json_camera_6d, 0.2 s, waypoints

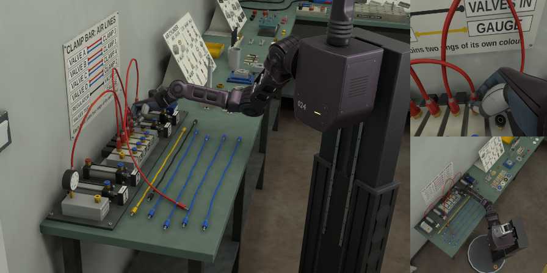R -252 -45 1929, -43 87 -22, -84 -30 46, 2, tips 15 30 104, 13 50 105, 6 38 52, -9 36 48, -17 32 45. Base. Camera 924, 3 -89 -45
{"arm": {"position": [-0.252, -0.045, 1.929], "rotation": [-0.334, -0.383, -0.861, -0.837, -0.300, 0.458], "gripper": 0.002, "thumb": [0.015, 0.030, 0.104], "index": [0.013, 0.050, 0.105], "middle": [0.006, 0.038, 0.052], "ring": [-0.009, 0.036, 0.048], "little": [-0.017, 0.032, 0.045]}, "base": [0.000, 0.000, 0.000]}

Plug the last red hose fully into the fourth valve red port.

{"arm": {"position": [-0.252, -0.042, 1.929], "rotation": [-0.348, -0.384, -0.855, -0.838, -0.281, 0.467], "gripper": 0.000, "thumb": [0.015, 0.048, 0.097], "index": [0.017, 0.030, 0.097], "middle": [0.006, 0.038, 0.052], "ring": [-0.009, 0.036, 0.047], "little": [-0.016, 0.032, 0.046]}, "base": [0.000, 0.000, 0.000]}
